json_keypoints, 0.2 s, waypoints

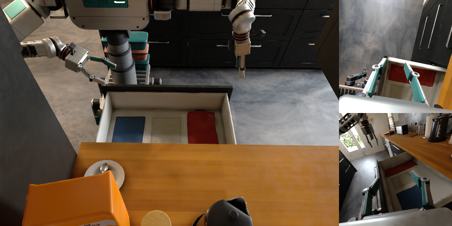R 431 31 1036, 23 90 -36, 97 -26 -2, 100. L 385 634 1032, 0 20 -98, 100 0 0, 60. Camera 1275 317 1791, -63 -1 -77, -1 100 0
{"right": {"points": [403.4, -77.0, 1079.2, 373.3, 46.6, 1036.6, 489.4, 15.9, 1034.7]}, "left": {"points": [385.3, 610.5, 1149.3, 425.1, 634.2, 1031.5, 344.8, 634.4, 1031.8]}}

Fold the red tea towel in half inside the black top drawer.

{"done": true}
